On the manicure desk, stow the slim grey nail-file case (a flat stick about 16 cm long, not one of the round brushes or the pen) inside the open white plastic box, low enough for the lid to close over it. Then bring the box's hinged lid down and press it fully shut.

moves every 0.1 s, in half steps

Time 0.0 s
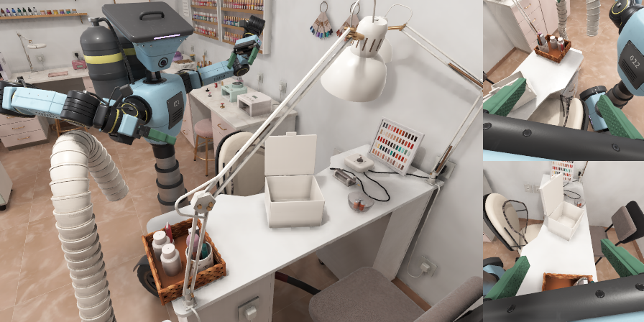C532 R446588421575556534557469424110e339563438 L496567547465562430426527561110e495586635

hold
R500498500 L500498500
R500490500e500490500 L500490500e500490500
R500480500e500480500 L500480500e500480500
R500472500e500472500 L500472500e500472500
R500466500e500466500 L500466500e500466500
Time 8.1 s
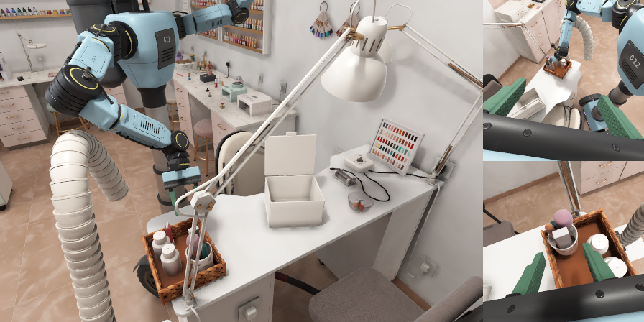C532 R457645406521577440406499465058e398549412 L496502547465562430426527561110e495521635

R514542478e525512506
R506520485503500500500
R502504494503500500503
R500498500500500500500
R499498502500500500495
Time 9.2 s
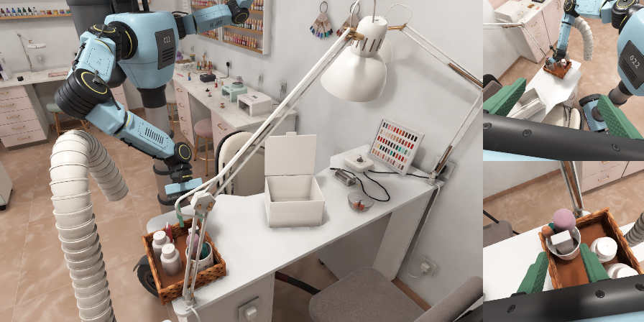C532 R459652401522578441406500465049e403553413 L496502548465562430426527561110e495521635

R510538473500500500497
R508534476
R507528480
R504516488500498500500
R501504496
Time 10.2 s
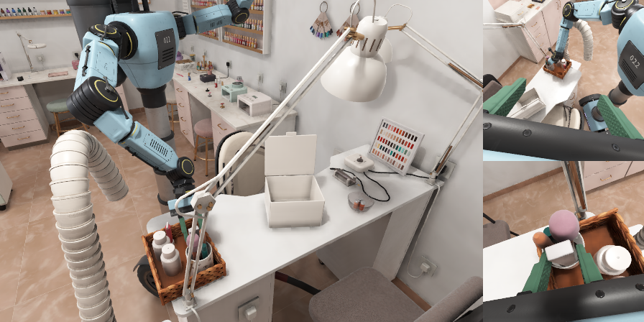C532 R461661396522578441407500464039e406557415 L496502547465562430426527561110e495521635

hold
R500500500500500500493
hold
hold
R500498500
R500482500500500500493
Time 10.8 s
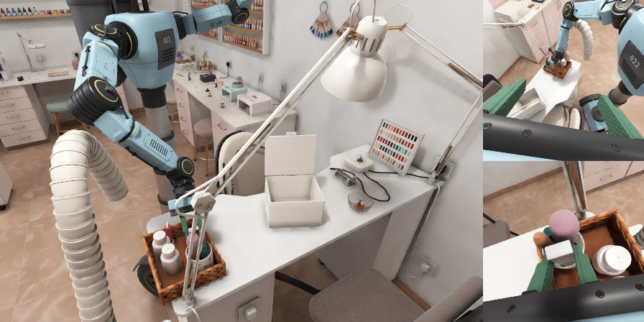C532 R461660396522578441407500464030e406557415 L496502547465562430426527561110e495521635

R501464498500500500504
R500446500e478464486
R500432500e473460486
R502420501e463460486
R499414502e459462488
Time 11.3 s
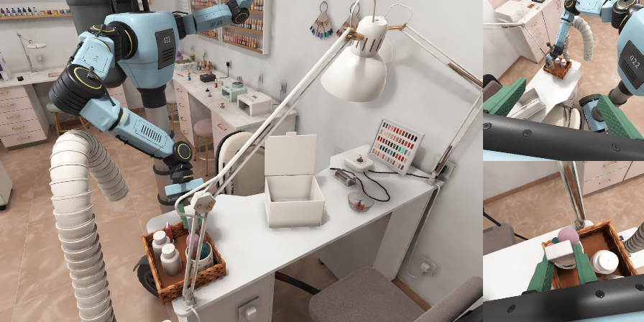C532 R461647396522578442407500464030e399548412 L496502547465562430426527561110e495521635

R496416505
R493424510
R492444514
R493464512
R497482508
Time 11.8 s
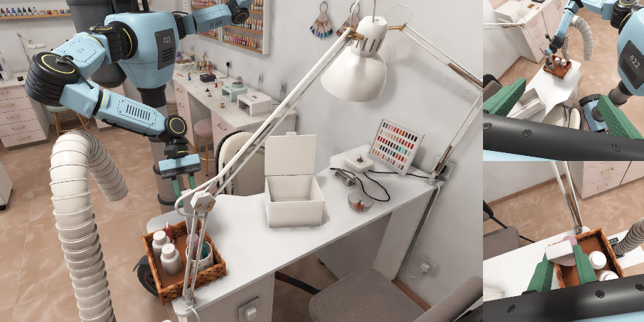C532 R460627399522578442407500464030e389542410 L496502548465562430426527561110e495521635

hold
hold
hold
hold
R515492511500494500500
R532482524502486501500
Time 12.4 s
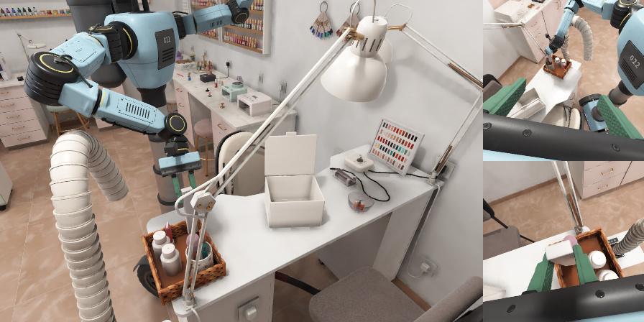C532 R461626400523578442407500462030e389542410 L496502547465562430426527561110e495521635

R552470538502478504500
R566464548504472505500
R574460554504468505500e540484502
R574460554504466505500e548480505
R573460556504468505500
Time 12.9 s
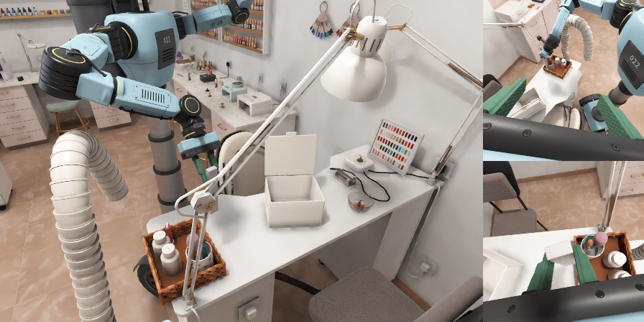C532 R478616412534581452421497439030e399538411 L496502547465562430426527561110e495521635

R573460556504468505500
R573458556504468505500
R572458557504466505500
R572460557505466504500e548476515
R572460557505468504500e555476520
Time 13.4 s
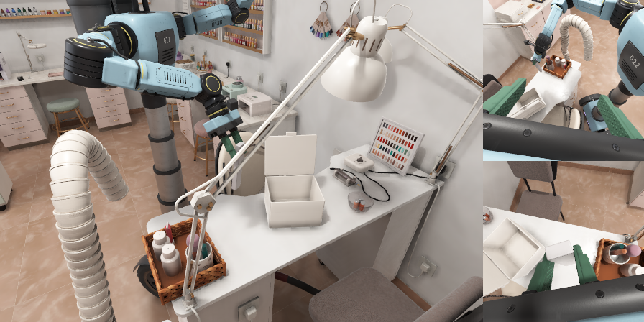C532 R498605428543584467443496418030e412533414 L496502547465562430426527561110e495521635

R572458555504468505500e555478523
R570458556504466505500e556478526
R572456557504466505500
R570456556504468505500
R570458556505468504500
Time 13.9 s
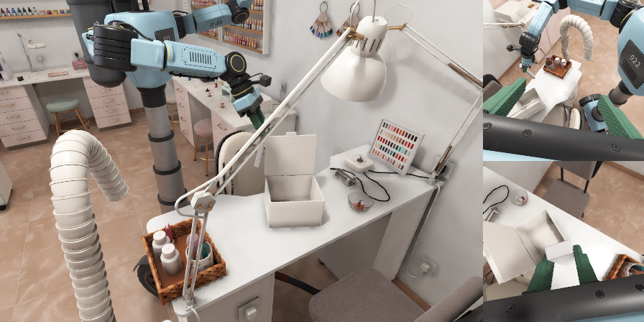C532 R516594442545587482469497405030e427527421 L496502547465562430426527561110e495521635

R570458556503468502500
R567458554502468504500
R560462551504470505500
R548472540502478504500
R533482526502484501500
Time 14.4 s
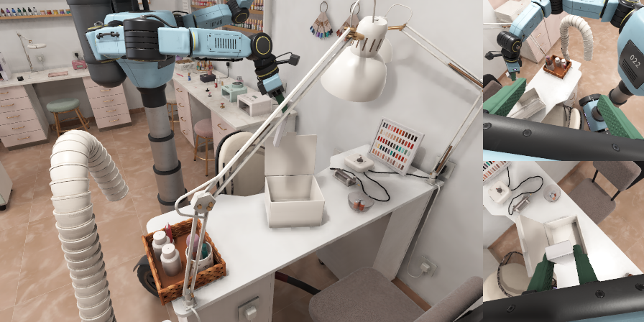C532 R535583457544590499499500400030e441525432 L496502548465562430426527561110e495521635

R515490513
hold
hold
hold
hold
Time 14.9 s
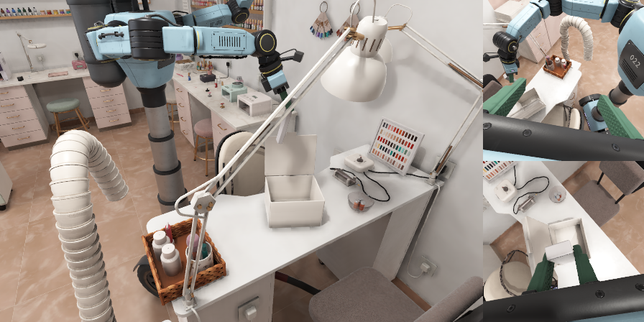C532 R537582459544590501502500400030e443525433 L496502548465562430426527561110e495521635

R500504500e502498504 L500504500e500506497
R500512500e502506504 L500512500e500514500
R500520500e502520501 L500520500e501522498
R501528498e500528500 L500528500e500528500
R500538500e500538500 L500538500e500538500
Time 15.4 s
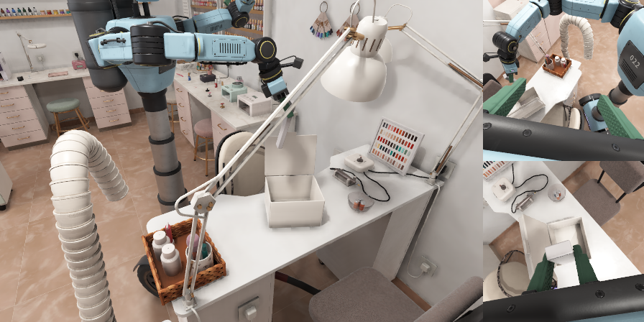C532 R537587459544590501502500400030e443529433 L496508548465562430426527561110e495525635

R500542500e500542500 L500542500e500542500
R500550500e502546501 L500550500e500546503
R500554500e502548501 L500554500e499550504
R500550500e500546500 L500550500e500548503
R500542500e500542500 L500542500e500542500
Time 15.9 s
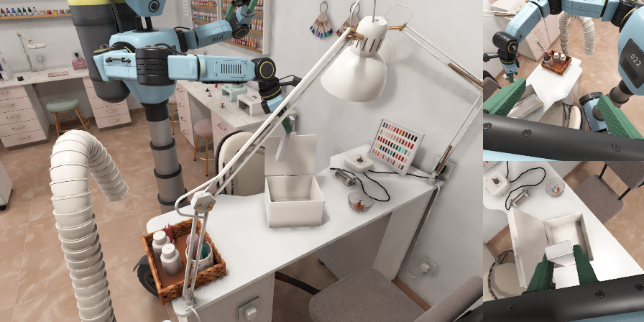C532 R537601459544590501502500400030e443541433 L496522547465562430426527561110e495538636

R500538500e500542500 L500540500e501540498
R500536500e500540500 L500538500e501538498
R500536500e500538500 L500536500e500536500
R500536500e500536500 L500536500e500536500
R500536500e500536500 L500536500e500536500
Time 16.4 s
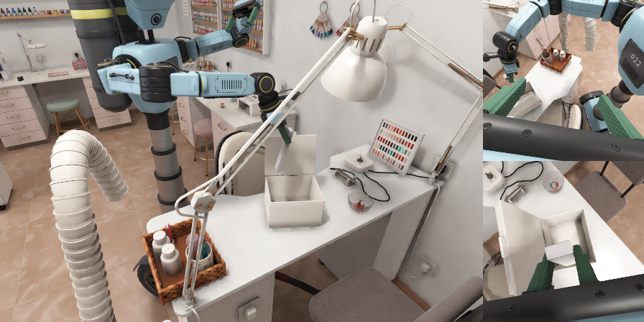C532 R537611459544590501502500400030e443552433 L496532547465562430426527561110e495549636

R500538500e500536500 L500538500e500538500
R499538502e500538500 L500538500e500538500
R499536502e500538500 L500538500e500538500
R500536500e500538500 L500536500e500538500
R500536500e502536501 L500536500e500536500
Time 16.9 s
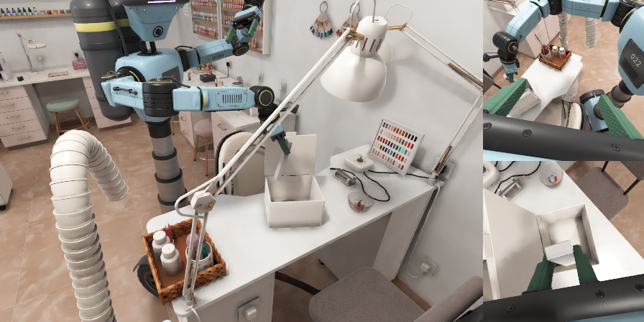C532 R537622459544590501502500400030e443562433 L496542547465562430425527561110e495559636

R500538500e502538501 L500538500e500538500
R500540500e502540501 L500540500e500540500
R500542500e500542500 L500542500e500542500
R500542500e500542500 L500542500e500542500
R500540500e500542500 L500540500e500542500
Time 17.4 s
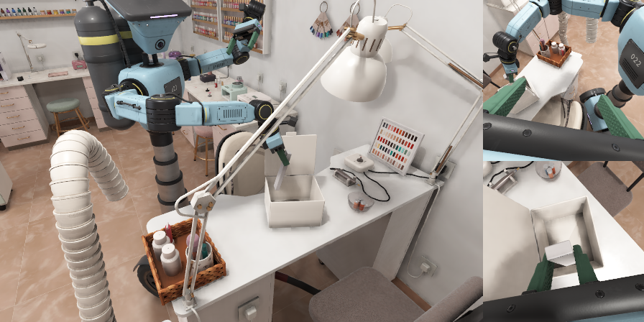C532 R537633459544590501502500400030e443573433 L496554547465562430425527561110e495570636

R500540500e500540500 L500538500e501540498
R500538500e500538500 L500538500e500538500
R500538500e500538500 L500540500e500538500
R500538500e500540500 L500540500e500540500
R500540500e500540500 L500538500e500540500
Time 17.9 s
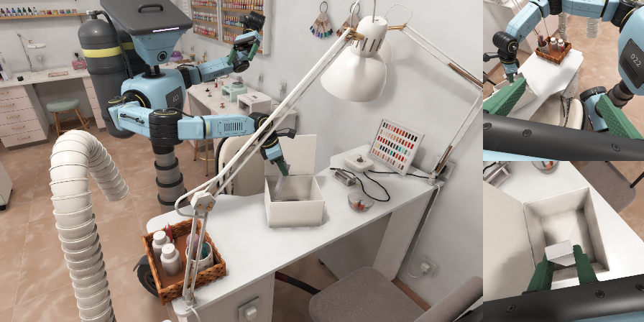C532 R537644459544590501502500400030e443584433 L496564547465562430426527561110e495581636

R500540500e500538500 L500538500e500538500
R500536500e500536500 L500536500e500536500
R500532500e500534500 L500532500e500534500
R500526500e500530500 L500526500e500530497
R500518500e499524502 L500518500e501522496
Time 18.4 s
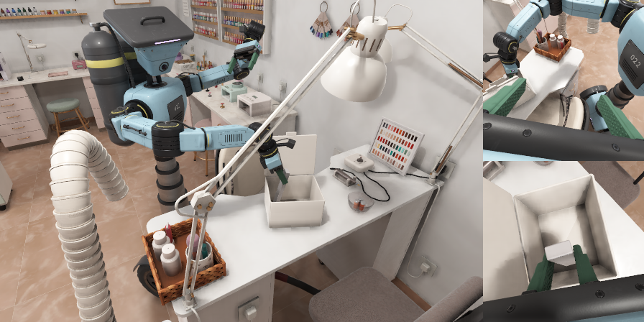C532 R537653459544590501502500400030e443594433 L496573547465562430425527561110e495591635

L500510500
hold
R500500500
hold
L500502500
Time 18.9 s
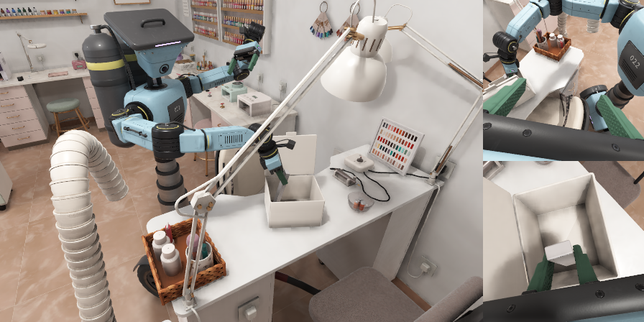C532 R537653459544590501502500400030e443595433 L496574547465562430426527561110e495592635

hold
R502508501498500506500
R503520502499500514500
R508532503500500520500
R510540503498500523500
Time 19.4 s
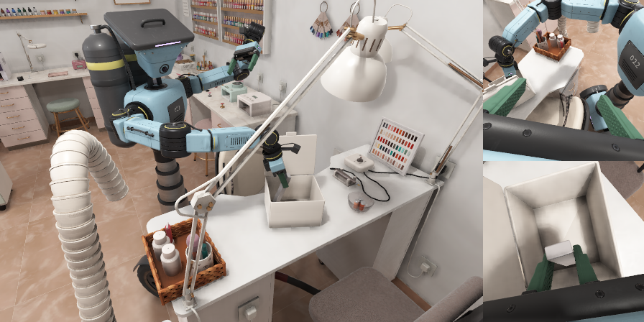C532 R538658460534594501502500400030e447597438 L496574547465562430425527561110e495592635

R513540502497500520500
R519534501499500512500
R524528500499500502500
R529526501499500494500
R533532502500500490500
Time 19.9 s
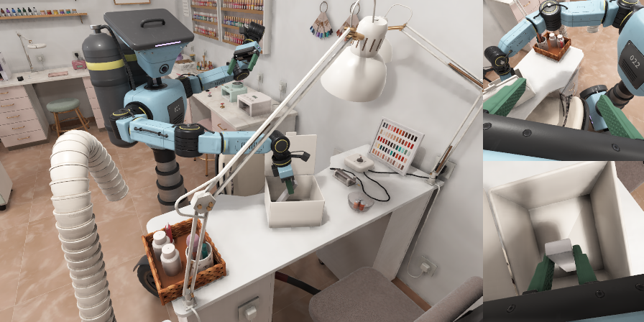C532 R545666460529596500502499400030e455603448 L496574548465562430426527561110e495592635

R534538500499500487504
R536544499501500486500
R536544499502500484500
R534548500500500483500
R529550501499500484500
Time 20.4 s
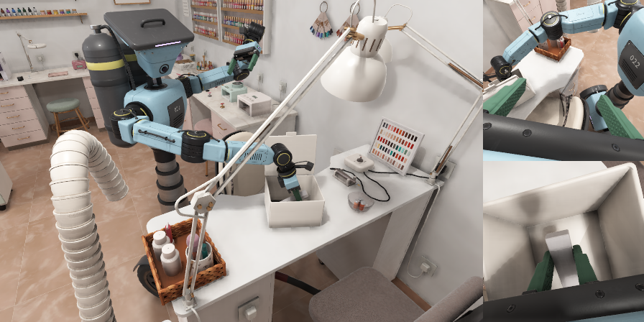C532 R554677460540592500502500400030e458611453 L496574547465562430426527561110e495592635

R522548501501500486500
R517540500501500488500
R513536499500500490500
R509534501
R506532499499500494500
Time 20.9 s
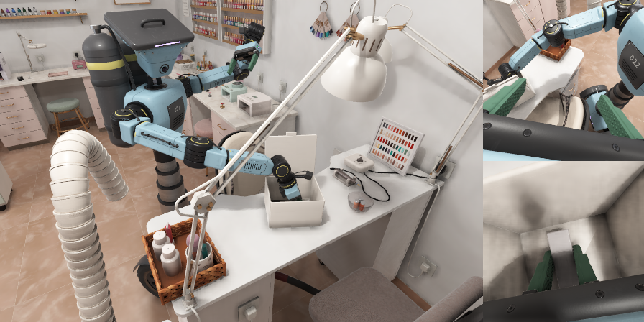C532 R557687461546589501503499400030e459619457 L496574547465562430426527561110e495592635

R506530499499500494520
R506522499
hold
hold
hold
hold
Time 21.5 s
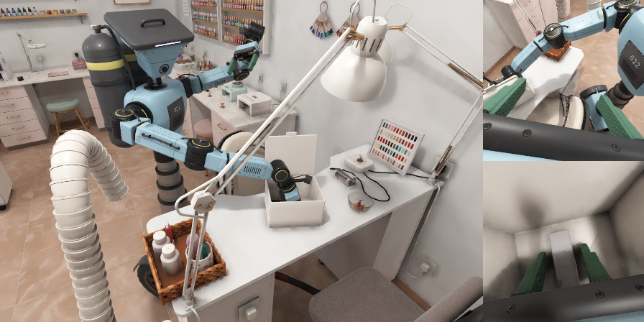C532 R558691460548588500503499400050e459622458 L496574547465562430426527561110e495592635

R496480499501500498500
R490454500
R482428497
R478414499500500497500
R477404501501500496500
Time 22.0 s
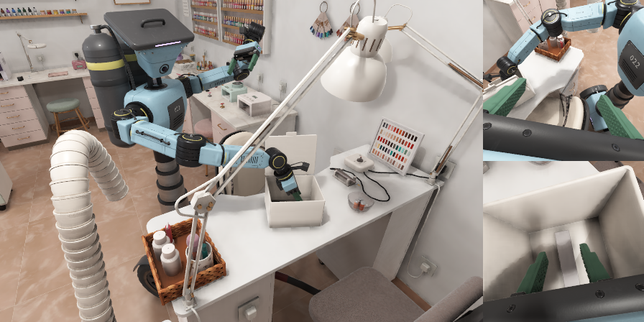C532 R554674460550586500502499400050e455612448 L496574547465562430426527561110e495592635

R478402504501500496500
R479398505501500496500
R482398507502500494500e474440474
R486398509500500493500
R488400513500500493500
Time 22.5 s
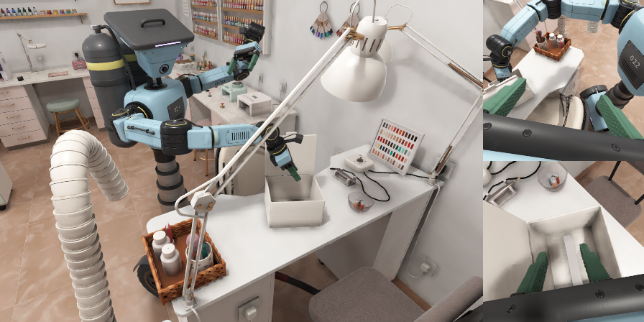C532 R549646462556583501502499400050e448595439 L496574547465562430426527561110e495592635

R489400515501500491500
R488400516500500490500
R487400518500500490500
R487402528501500488500
R486416547501500488500
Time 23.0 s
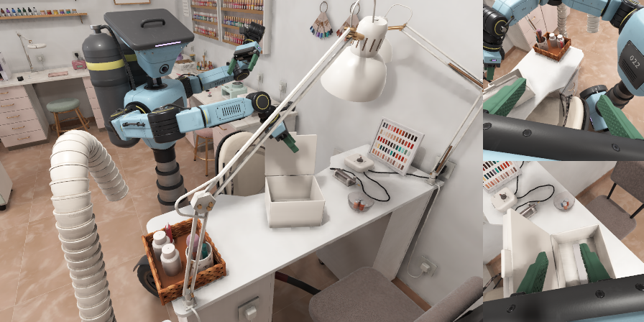C532 R545619468564577501502500400050e443584437 L496574547465562430426527561110e495592635

R489432566501498488500e494458515
R493458581499500487500
R495478585501500488500
R495490571501500491500
R496494549499500494500
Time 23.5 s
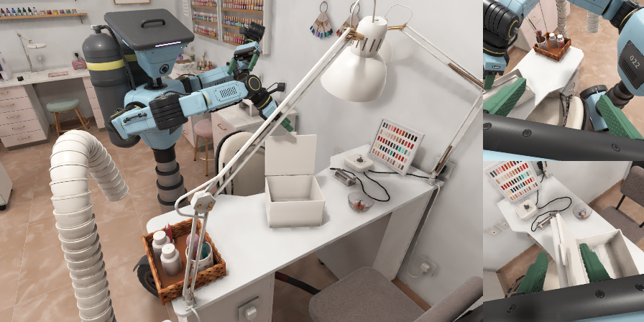C532 R544610488571570501502500400050e444576442 L496574547465562430426527561110e495592635

R498498526
hold
hold
hold
R500522500
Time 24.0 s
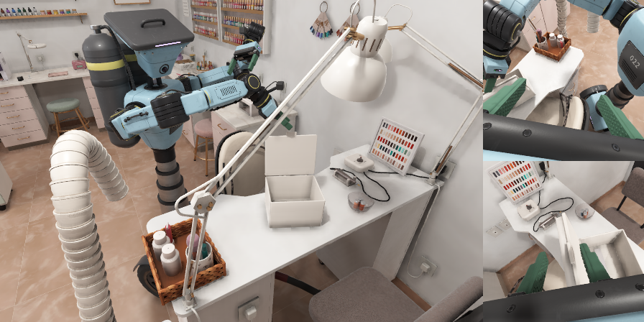C532 R544610490572570501502499400050e445575444 L496574547465562430426527561110e495592635

R501546498
R502562494503498500500
R504564488
R508544466510500500500
R511516444516500499500
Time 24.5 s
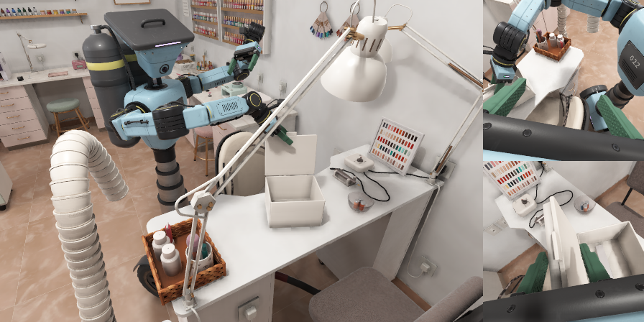C532 R545624485572569505503505400050e445583440 L496574548465562430426527561110e495592635

R513502425517500500500e473520463
R513502418520500503500
R516506417523500502500
R516514417524500500500
R513526421527500500500
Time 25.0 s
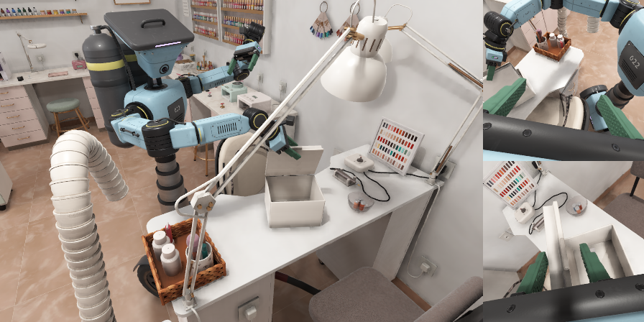C532 R548626463571567520503526403050e438591430 L496574547465562430425527561110e495592635

R511534424530502500500
R508546431532502501500
R505554439534500500500
R504560446534500500500
R503560455532500501500
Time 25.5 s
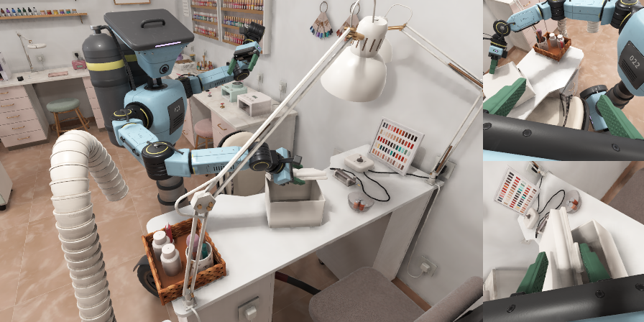C532 R550640446571558540502555416050e436608426 L496574547465562430426527561110e495592635

R502558467529500501500
R500554476524500500500
R500548483520500500500
R501542488517500500500
R500530493513500499500
